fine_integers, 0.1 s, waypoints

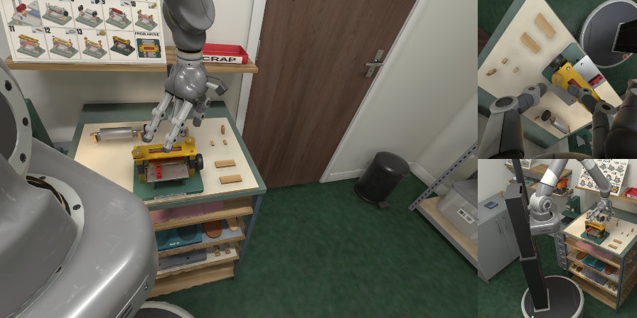R 517 136 993, 0 0 -100, -100 4 0, 39, tips 0 -32 176, 30 125 157, 0 30 178, -30 125 157. Base. Camera 65 -191 1374, 70 26 -66, 45 -88 13
51744,13637,99308,21718,-22687,14,3857,0,-3221,17566,3034,12486,15662,0,2966,17784,-3034,12489,15660,0,0,0

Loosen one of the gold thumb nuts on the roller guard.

51560,13558,98232,21723,-22687,26,3894,0,-3254,17594,3034,12487,15627,0,2942,17798,-3034,12489,15626,72,0,3
